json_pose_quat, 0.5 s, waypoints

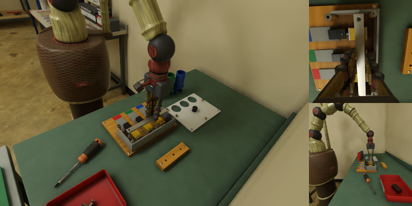R 595 241 100, 0 0 -100, 96 30 0, 17. Base. Camera 1033 9 581, -68 36 -64, 40 91 9
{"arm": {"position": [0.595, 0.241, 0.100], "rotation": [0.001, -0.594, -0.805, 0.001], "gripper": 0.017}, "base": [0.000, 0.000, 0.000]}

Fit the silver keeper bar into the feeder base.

{"arm": {"position": [0.591, 0.240, 0.079], "rotation": [0.000, -0.590, -0.807, 0.004], "gripper": 0.012}, "base": [0.001, 0.000, 0.000]}
